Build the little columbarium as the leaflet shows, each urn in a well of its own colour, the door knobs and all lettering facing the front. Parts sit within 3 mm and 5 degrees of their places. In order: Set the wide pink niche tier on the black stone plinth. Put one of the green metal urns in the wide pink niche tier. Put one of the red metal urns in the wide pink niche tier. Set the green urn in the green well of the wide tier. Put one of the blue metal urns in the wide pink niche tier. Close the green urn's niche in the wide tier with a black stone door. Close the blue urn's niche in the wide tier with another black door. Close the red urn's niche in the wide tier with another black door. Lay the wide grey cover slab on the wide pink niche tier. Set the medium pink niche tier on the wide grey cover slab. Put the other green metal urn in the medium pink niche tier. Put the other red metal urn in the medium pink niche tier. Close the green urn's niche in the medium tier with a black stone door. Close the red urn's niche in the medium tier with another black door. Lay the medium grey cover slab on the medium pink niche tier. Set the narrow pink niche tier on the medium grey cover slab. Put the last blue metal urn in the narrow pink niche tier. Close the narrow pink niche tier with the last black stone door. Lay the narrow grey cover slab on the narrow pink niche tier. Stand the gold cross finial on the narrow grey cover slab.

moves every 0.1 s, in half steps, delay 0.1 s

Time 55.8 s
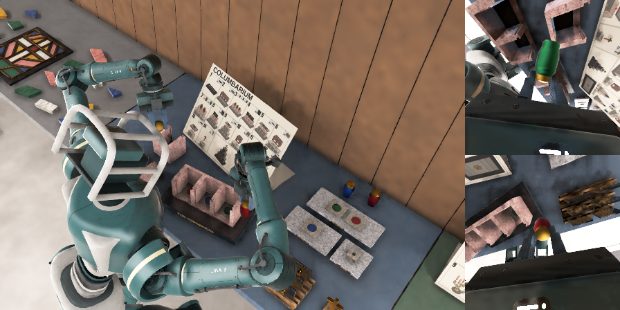C549 R520778446500600499570499429028e532734372 L449779520513592462594500533028e376757551

R445502549500490502500e493478554 L477508553482480493500
R445502549502490500500 L481506549482480491500
R445502549502490500500 L485506549482480491500
R447500547500490500500 L487506549482480491500
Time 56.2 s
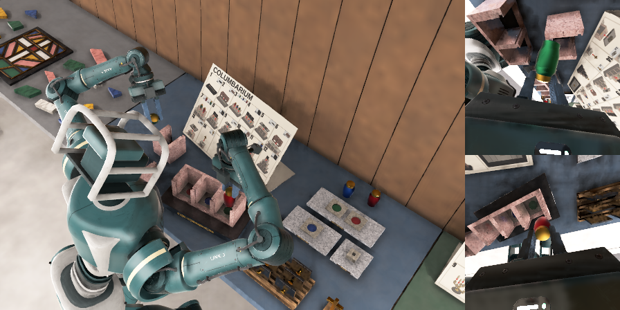C549 R508778457500600500575500434028e531729384 L445781532526584453588499547028e366768548

R447500549500492500500e481482561 L489504549483482489500
R445502549500490500500 L489504549483482487500
R447502547502490500500 L491504548483482487500
R447502547502490500500e475488557 L493506550483480487500
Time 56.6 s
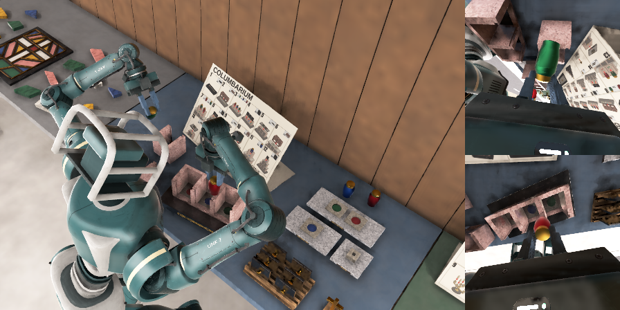C549 R496779468500600499580499440028e527726398 L442782543540574446581500559028e360774545

R447500547500490500500 L493506548483482487500
R445498549500490500500 L493506548483482485500
R449500547500492502500 L493506548485482485500
R454500544502492502500e469494548 L493504548487482485500e491522489
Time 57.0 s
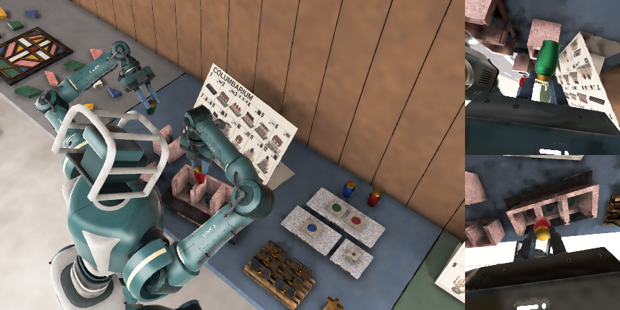C549 R484779478500600499584499446028e521724411 L441784554555562444572500570028e356778542

R466500530502494500500 L493504546487482483500
R479500519 L493506546485480483500
R490500507500498500500 L491512548485480483500
L491518550487482483500
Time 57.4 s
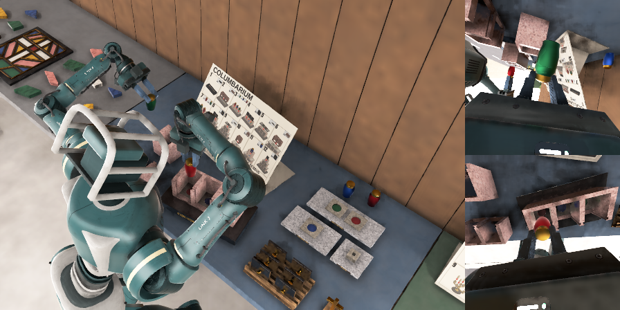C549 R478779484500600500586500449028e516723419 L439785564569548446561500579028e354782540

L496532542491486483500
L502546532493490488500
L505554520494494492500
L505556512496498496500
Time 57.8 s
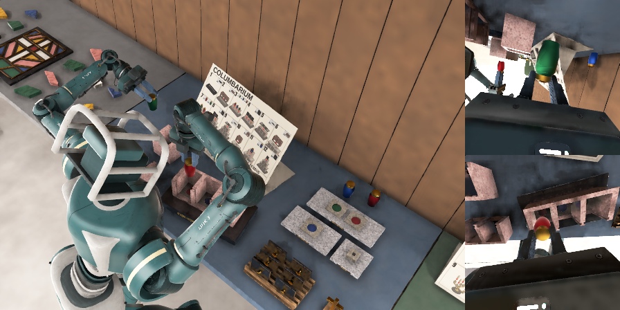C549 R478779484500600500586500450028e516724420 L439793572579536450553500585028e353784539

L504544506498500498500
L504526504
L502514502
hold
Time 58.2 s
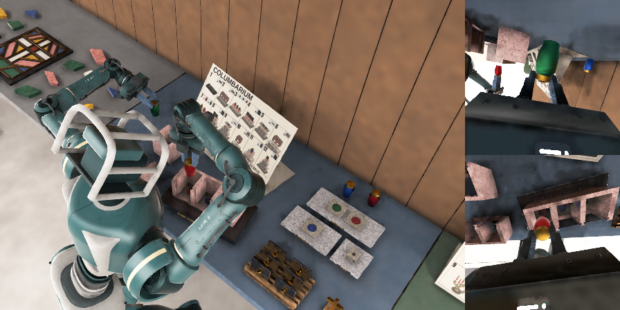C549 R478779484500600500586500450028e516724420 L440802574580534450553500585028e353783539

hold
hold
R500508500 L500500500
R500520500 L500504500500500498500
R500536500 L500510500
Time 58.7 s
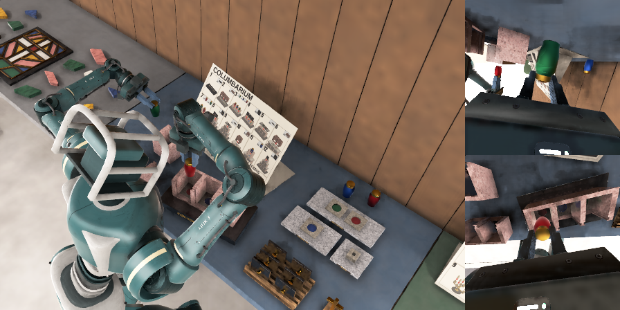C549 R478780484500600500586500450028e516724420 L440802574580534450553500585028e353783539

R498550500 L502514500
R500556498502500500500 L502516500
R500560498e510516507 L500516500e500490502
R500556500 L500516498
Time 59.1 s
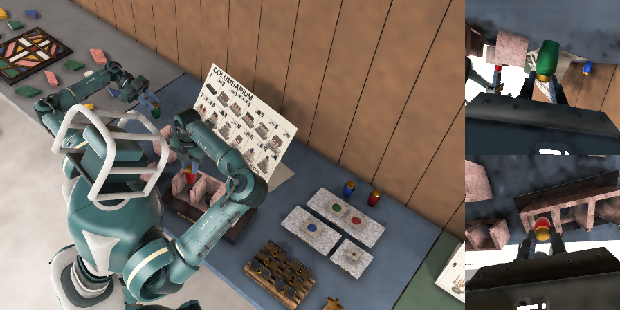C549 R478790484500600500586500449028e518727421 L440805574580534450553500585028e353783539

R500554500 L500516498
R500538500 L500512500
R500524500 L500508500e502490504
R500510500
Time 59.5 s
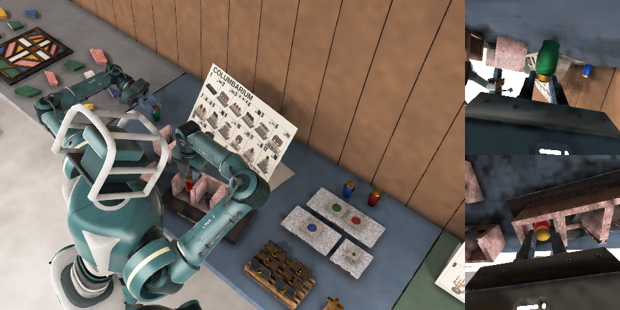C549 R478801484500600500586500449028e520731424 L440808574580534450553500585028e353782540

R500502500
hold
hold
hold
L500502500
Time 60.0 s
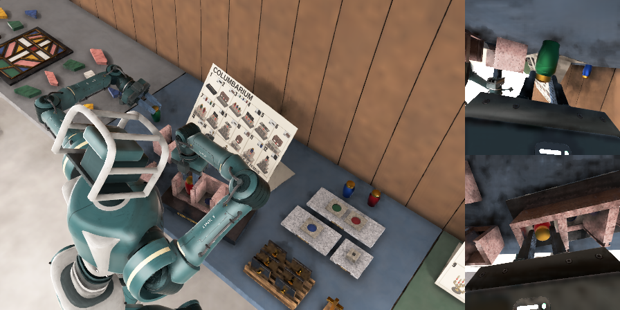C549 R478803484500600500586500449028e520732424 L440809574580534450553500585028e353780540

L500504500
L498506500
L498506500
L500506502
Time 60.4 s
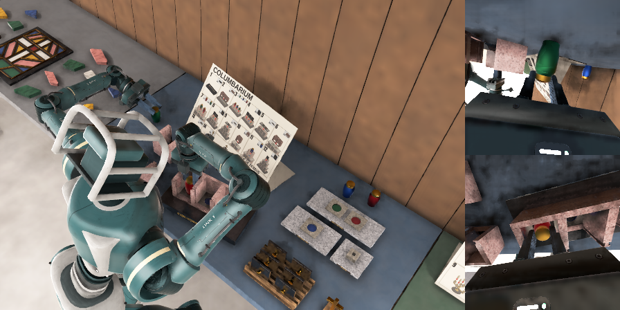C549 R478803484500600500586500449028e520732424 L440810574580534450553500585028e353780540

L500506502
L500506500
L500506500
L500500500
hold
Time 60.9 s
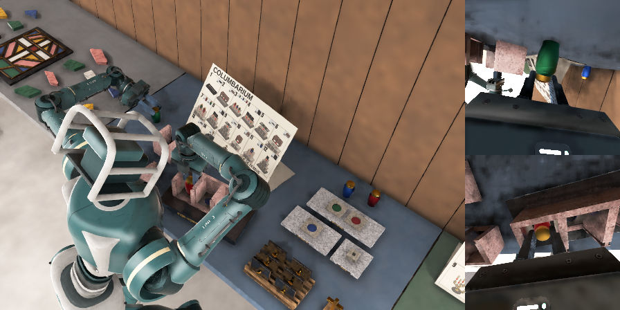C549 R478803484500600501586500449028e520732424 L440810574580533450553500585028e354780540

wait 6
R500500502
hold
R498502500
R500504500
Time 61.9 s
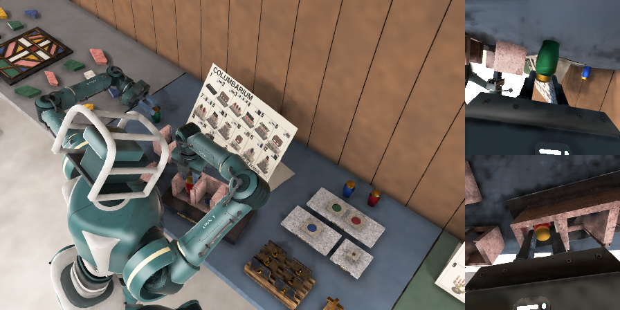C549 R478803484500600500586500449028e520732424 L440810574580534450553500585028e354780540

hold
R500502500
R500502498
R500502498
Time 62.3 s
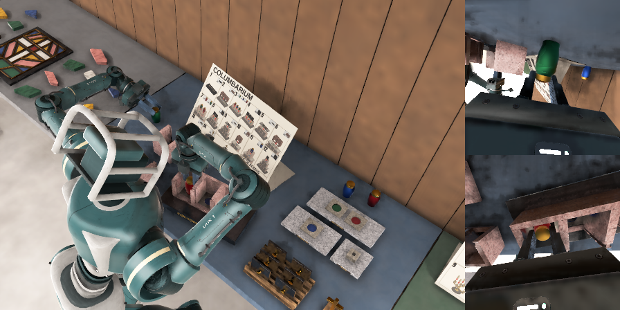C549 R478803484500600501586500449028e520732424 L440810574580534450553500585028e354780540

R500502500
R500502500
R500502500
R500502500
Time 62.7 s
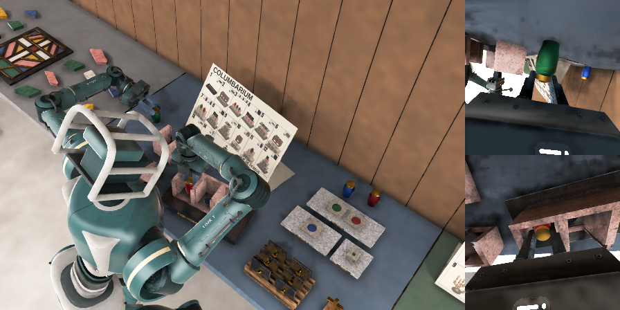C549 R478804484500600500586500449028e520732424 L440810574580534450553500585028e354780540

R500504500
hold
R500502498
R500500500
hold
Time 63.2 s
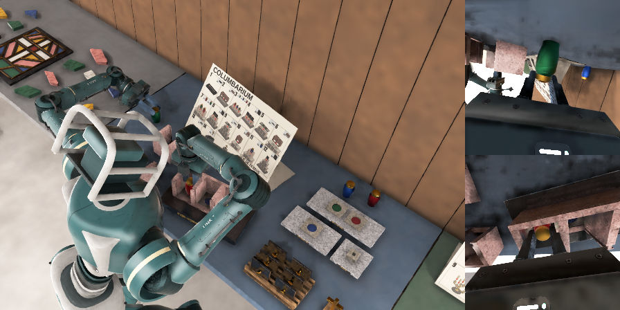C549 R478805484500600500586500449028e520733424 L440810574580534450553500585028e354780540

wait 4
R500500498500500500514 L500500500500500500520
R500500498500500500508
hold
hold
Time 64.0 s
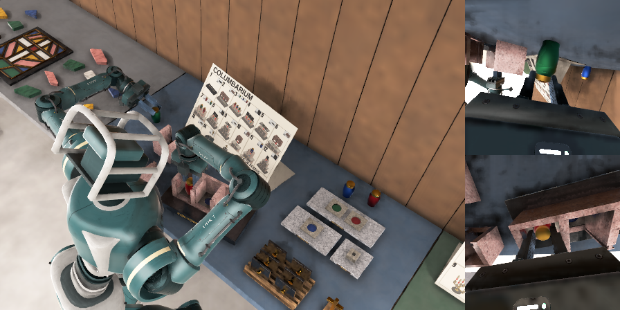C549 R477805484500600501586500449030e520733424 L440810574580533450553500585028e354780540

hold
hold
hold
hold
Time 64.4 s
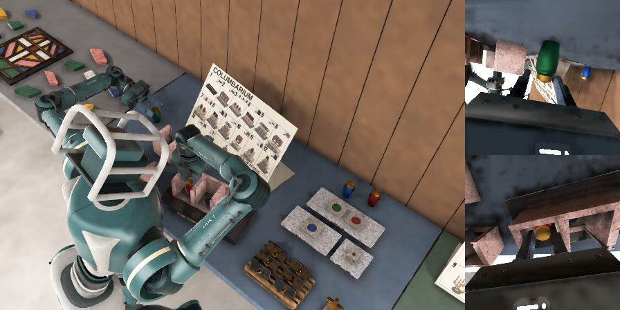C549 R477805484500600501586500449030e520733424 L440810574580534450553500585048e354780540

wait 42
R502496498 L500498500502502502500
R502488498 L498496500504502504500
R502468500 L498490500505506510500
R502444500 L496484500509510515500
R502436496 L496482500513514519500
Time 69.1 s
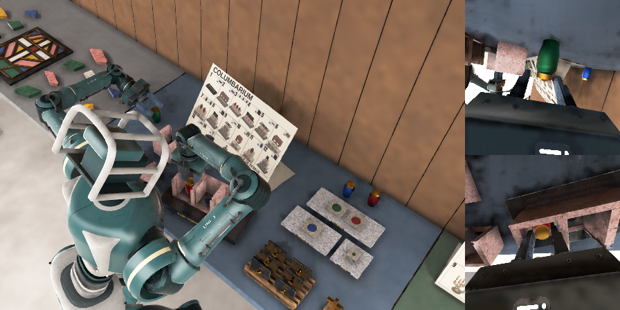C549 R478802484500600501586501449036e520732424 L439809574577538449555500583048e354780541

R508438492 L496484500515516521500
R523446485500502500500 L498486498515518521500
R539464474500504500500e514486457 L498488498515518519500
R552480465500506500505 L498492498517520517500
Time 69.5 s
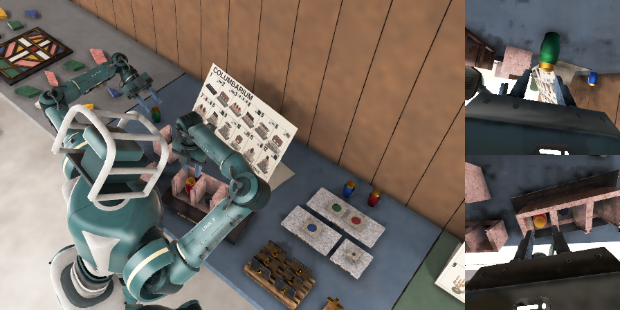C549 R480789482500600501586500449036e520728419 L439806574564554446564500576048e358777544

R556490459498506500500 L498496498517520517500
R556492459498506500500 L498496498515520515500
R554494461500506500500 L498498498515522515500
R554494461500506500500e519504445 L496498498517522513500
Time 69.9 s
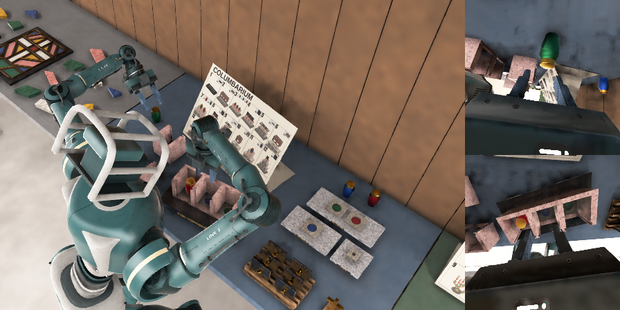C549 R492785474500600500584500445041e526728407 L438804573548568445575500566048e363773547

R556492461498506500500 L498498500519522513500
R556490461500506500500 L496500500519522513500
R558494459500506500500 L498500500517522511500
R558494459498506498500 L498498500518522509500
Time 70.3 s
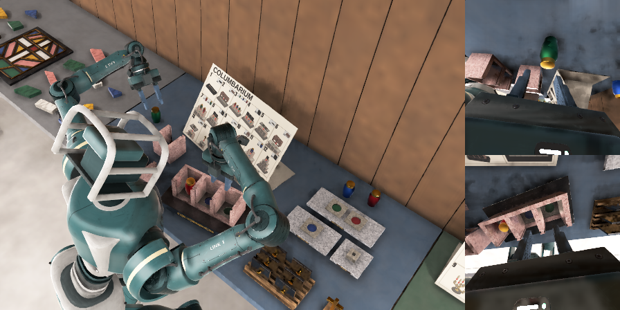C549 R504784466499600501581501441041e531730395 L437804573532579448585500552048e367771549

R558494463498506498500 L496498502520522509500
R556494465500506500504e507510452 L498500502520522509503
R554494461500506500500 L500502502520522509500
R554492459500506500500 L500502502520522507496
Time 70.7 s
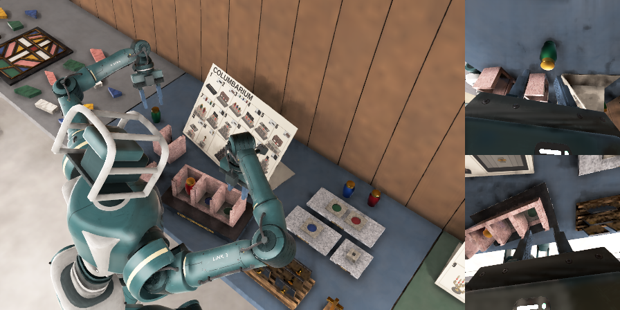C549 R517782457500600500578500438044e533733384 L437804573518588456593500537051e370769550

R558494459498506500500 L500500502520522505500
R560494459498506500500 L500498502520522505500
R560494457500506498500e498512458 L500500502522522505500
R558494459500506498500 L500500502522522503500
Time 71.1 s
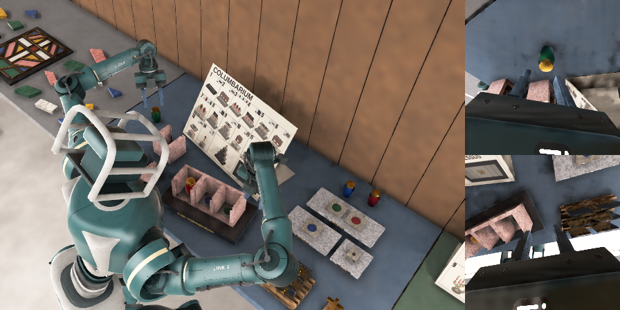C549 R529781448499600500575500434045e535737374 L437804574507594468598500521047e372767551

R556494461500506500500 L500498504520522503500
R554496463500506500500 L500498504520522501500
R550496465500506500500 L504498504522522501500
R542494470 L504498504522522499500
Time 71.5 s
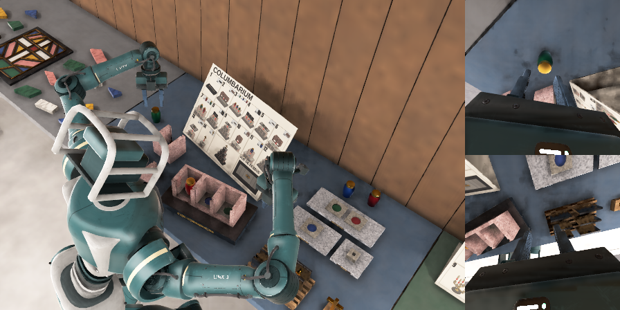C549 R542780439500600501572501431045e534741366 L437804575501598483600500504047e371767551

R529494480498504500500 L504498504518520499500
R517496489 L500500502514516499500
L500500502510512499500
L500500502506506500500
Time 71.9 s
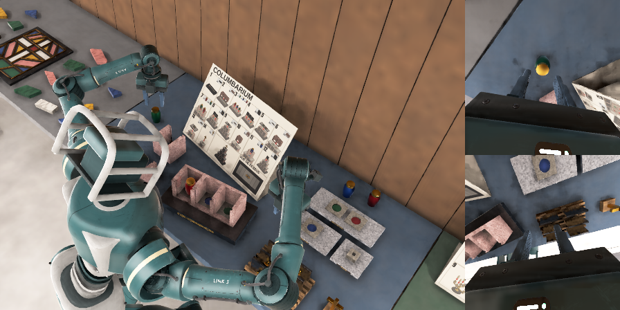C549 R549779434499600500570500429045e534742363 L438803575500600497599500489047e370768550

L500500500502502500500
hold
R500500500 L500500500
hold
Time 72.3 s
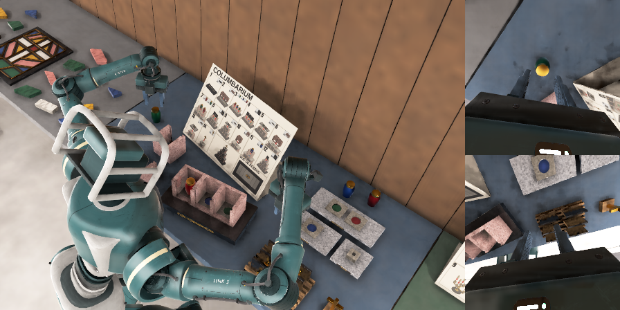C549 R549779434500600500570500429045e534742363 L438803575500600500599500486047e370768550

L500502500500500500503
L500506500
L500514500500500500494
L500524502
L500528502
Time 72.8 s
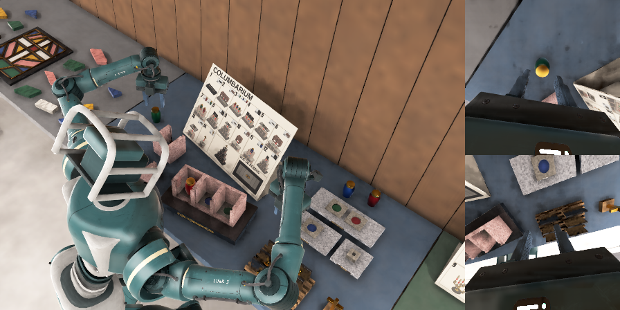C549 R549779434500600500570500429045e534742363 L438805575500600500599500486045e369768550

L500528502
L500524502
L500516502
L500508502502500500503
